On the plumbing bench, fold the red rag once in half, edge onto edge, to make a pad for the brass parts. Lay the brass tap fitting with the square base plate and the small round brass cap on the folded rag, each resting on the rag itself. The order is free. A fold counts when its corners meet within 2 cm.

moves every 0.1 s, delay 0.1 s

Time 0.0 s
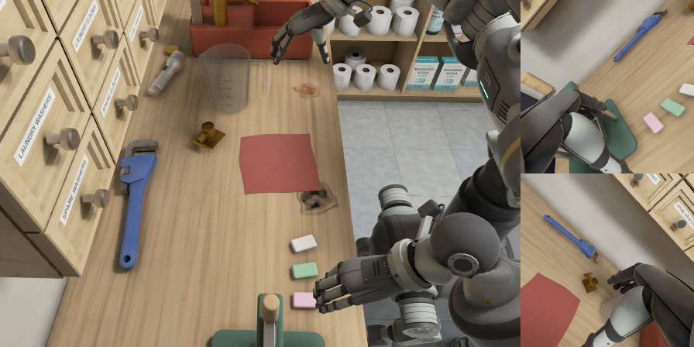C552 R522626427500600500400500503080t513490603i518589604m503590605r489590602l476588586e561600503 L537650317500600500600500497081t513510603i518411604m503410605r489410602l476412586e610656282

hold
Lm500501500
Li498500500m500516499r500509501l500502501
Li497500500m500537488r500536496l502520506
Li496500500m501546468r502553473l505545497
Lm502534464r502542457l506551473
Li498500500m501514475r502518463l503530461
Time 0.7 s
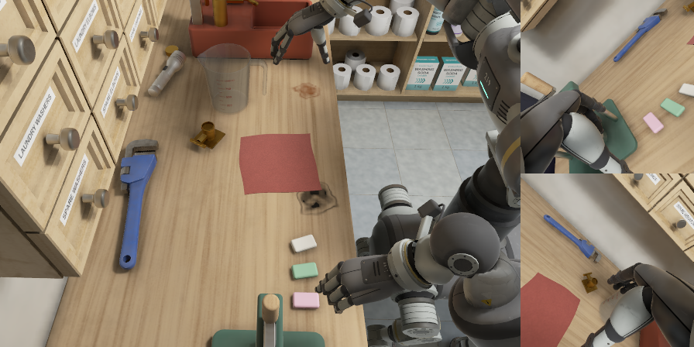C552 R522626427500600500400500503080t513490603i518589604m503590605r489590602l476588586e561600503 L537650317500600500600500497064t513510603i514411604m504456583r490459586l480448588e610656282

Ll501509472
Lm500501495l500500489
Lm500500496r500499496l501500496
R501496500 L501496500l500499497
R503488500500500501500e504495498 L502488500500500501500r500500498l500499498e505485497
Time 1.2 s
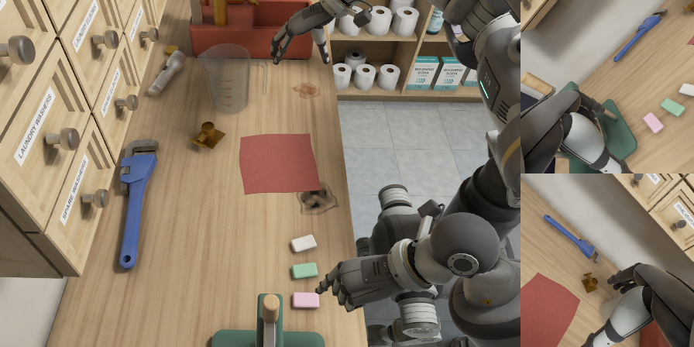C552 R522626427500600500400500503080t513490603i518589604m503590605r489590602l476588586e561600503 L537649317500600500600500497061t513511603i513411604m505463563r491466556l482468552e610656282

R504478500500500502500e509489497 L502479500500500502500e510473496
R504472500e513483495 L503473500e511464495
R502472500e513481495 L502473500e509462495
R499477500e512481495 L499477500e508464496
R498480500e512481496 L498479500e507468497
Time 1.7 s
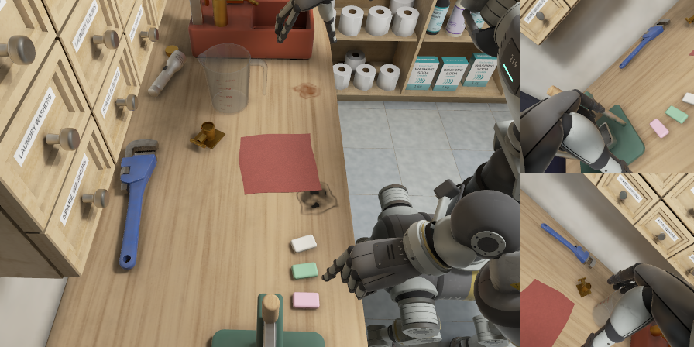C552 R523613427498600500400498503080t513490603i518589604m503590605r489590602l476588586e566593502 L538637317498600500600502497061t513511603i513411604m505463563r492466555l482467551e614641280

R499480500e511480496 L500479500e506470498
R499482500e510482497 L500482500e506473499
R498485500e509484497 L499484500e505475500
R497486500500500499500e508484496 L497484500500500499500e504475500
R498489500e508484497 L498488500e505476501
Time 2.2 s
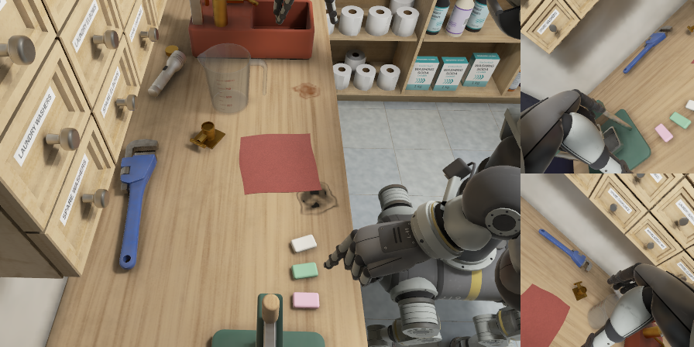C552 R523603427499600500400499503080t513490603i518589604m503590605r489590602l476588586e571583500 L537626317499600500600501497061t513511603i513411604m505463563r492466555l482467551e617625279

R498496500500500499500 L499495500500500499500e505483500
L499501500e503493499
hold
hold
hold
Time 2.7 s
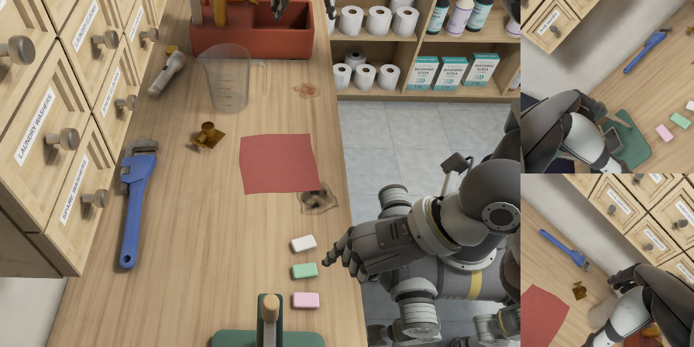C552 R521602427500600500400500503080t513490603i518589604m503590605r489590602l476588586e573579499 L536625317501600500600499497061t513511603i513411604m505463563r492466555l482467551e619618279

L502503512t500499500i500501500
L499509525t500496501i500504501
L497515537t500493501i500507501
L498517544500501499500t500491501i500509501
L499519548t500490500i500510500
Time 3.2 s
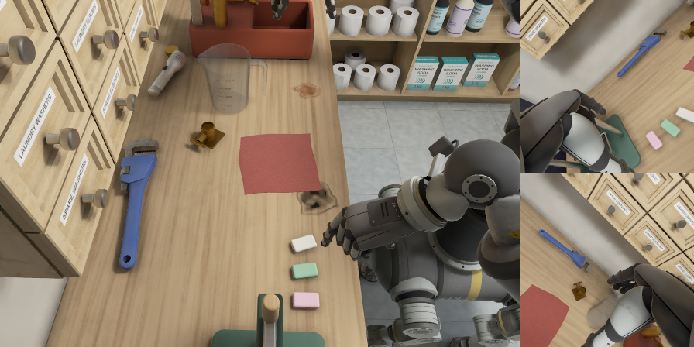C552 R522601427500600500400500503080t513490603i518589604m503590605r489590602l476588586e573579499 L536629329500600500600500497052t513505604i513417605m505463563r492466555l482467551e614622282

L499519549t500489500i500510500
L499520550t500489500i500510500
L498519550500501499500t500489500i500510500
L498519550t500489500i500510500
L498520549i500505500
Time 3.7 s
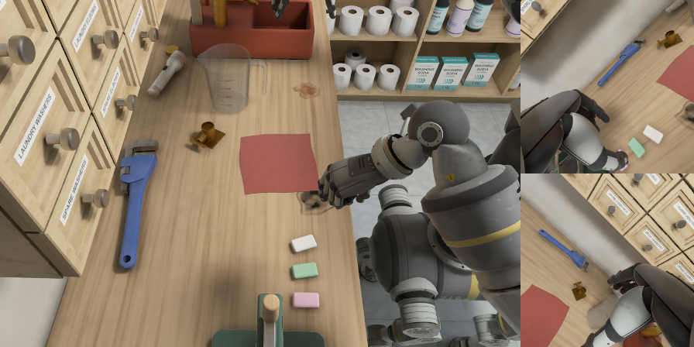C552 R522601427500600500400500503080t513490603i518589604m503590605r489590602l476588586e573579499 L535640356502600500600498496027t513488605i513434605m505463563r492466555l482467551e598634296

L499520549t500499500i500504500
R500500500 L499519549500501499500t500498500
L498520549t500496499i500506499m500500499l501500499
L498520550t500499500i500501500m501500500
L498520550t500497500i500503500
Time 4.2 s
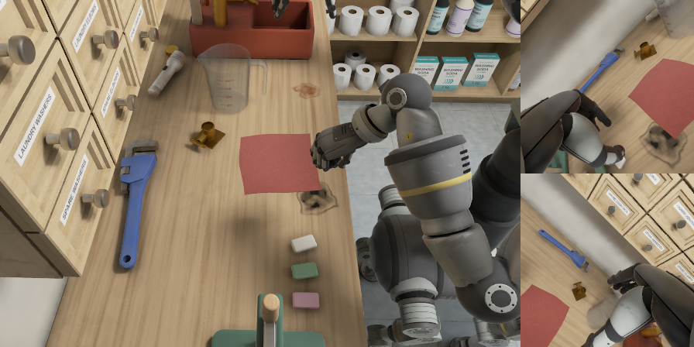C552 R522601427500600500400500503080t513490603i518589604m503590605r489590602l476588586e573579499 L534651382503600500600497495017t513481604i513441605m505463562r492467555l482467550e586644315

L499520549500501499500t500501500i500498500
L499521546
L498523543m499500500
L499527536
L499530530
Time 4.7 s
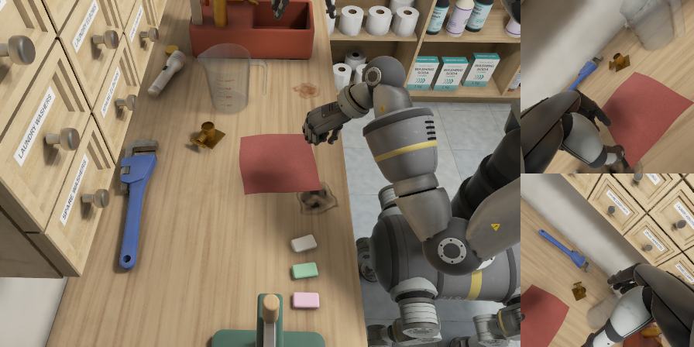C552 R522601427500600500400500503080t513490603i518589604m503590605r489590602l476588586e573579499 L534663407504600499600496494018t513482604i513439605m505463562r492467555l482467550e581650336

L499528521501501500500
L500522514e503504507
L500512507500500500500
hold
hold
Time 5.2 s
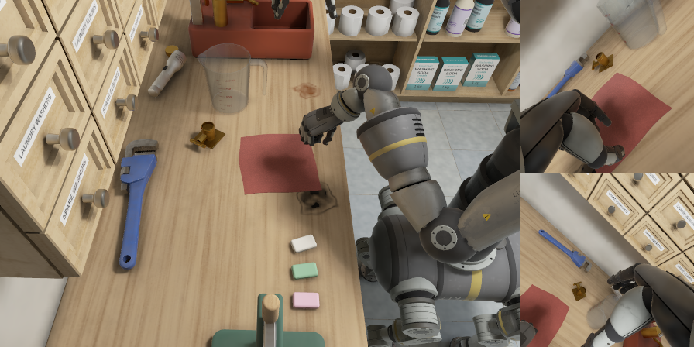C552 R522601427500600500400500503080t513490603i518589604m503590605r489590602l476588586e573579499 L533674416504600499600495494018t513482604i513439605m505463562r492467555l482467550e582654343

hold
L500506499
L501513498
L501519497500500499500
L501522496
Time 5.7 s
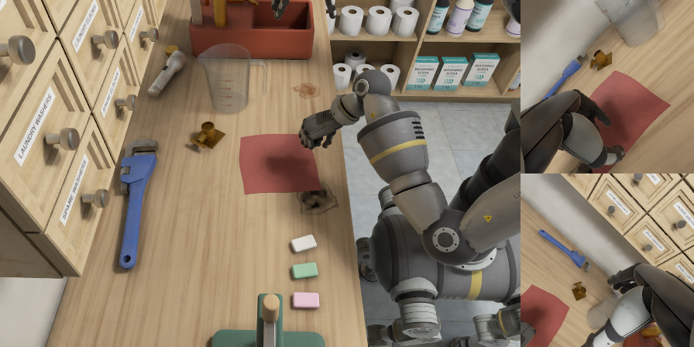C552 R522601427500600500400500503080t513490603i518589604m503590605r489590602l476588586e573579499 L534677415504600500600496493018t513482604i513439605m505463562r492467555l482467550e583655343

L501521496
L501519497
L500515498500499500500
L500511499
L500507500
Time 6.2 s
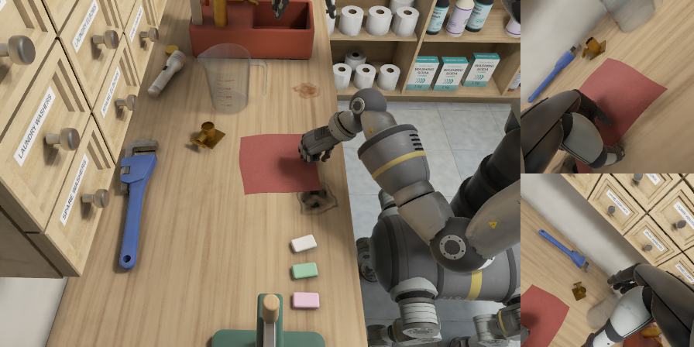C552 R522601427500600500400500503080t513490603i518589604m503590605r489590602l476588586e573579499 L534687414505600500600495494018t513482604i513439605m505463562r492467555l482467550e587658341

L500505500
L500504500i499500501
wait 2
L501504500
L502504500
L506504500
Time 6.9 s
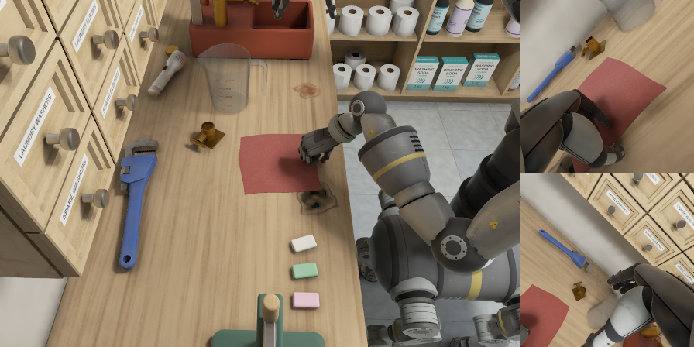C552 R522601427500600500400500503080t513490603i518589604m503590605r489590602l476588586e573579499 L534688414504600500600496494018t513482604i512440605m505464562r492467555l482467550e588658341

L510504500i500498500
L515504501
L519504501i501502500
L521503501i501504500e506504496
L521503501i501505500
